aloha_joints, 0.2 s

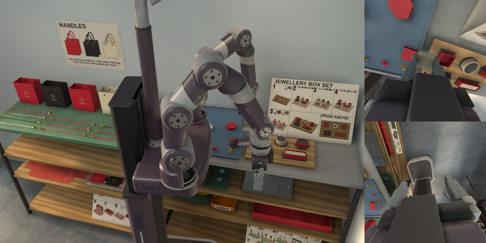R joints -15 2 25 122 0 31 15, 330 -117 251, 0 0 -100, 0 -100 0, 94. L joints 42 36 23 111 -2 11 49, 304 414 104, -1 1 -100, 100 -2 -1, 40. Torso joints 782. Base. Camera 245 -1033 1122, -15 81 -57, 99 15 -6
[0.740, 0.621, 0.400, 1.931, -0.041, 0.188, 0.847, 0.42, -0.258, 0.043, 0.428, 2.134, -0.003, 0.536, 0.260, 1.00, 0.782, 0.000, 0.000, 0.000]

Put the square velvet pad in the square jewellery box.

[0.638, 0.675, 0.370, 1.846, -0.005, 0.245, 0.835, 0.39, -0.257, 0.044, 0.428, 2.134, -0.001, 0.537, 0.258, 1.00, 0.782, 0.000, 0.000, 0.000]
